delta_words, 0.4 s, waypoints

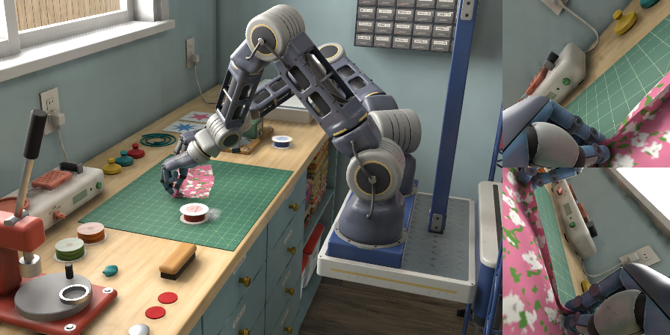R -198 626 1616, -51 86 -1, -75 -45 -49, 0, tips 12 30 105, 22 39 104, 7 40 106, -8 36 47. L -199 627 1420, -18 98 -2, 98 18 3, 0, tips 15 -31 105, 20 -41 105, 5 -38 104, -8 -36 47. Camera 1533, 1 37 93, 100 -1 0

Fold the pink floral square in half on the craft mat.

R up 2 away 2 tipaway 0 open 23t500484500i500525503m500523501r500498506 L up 4 near 2 tipaway 0 open 42t498527500i503465502m502461504r500502505
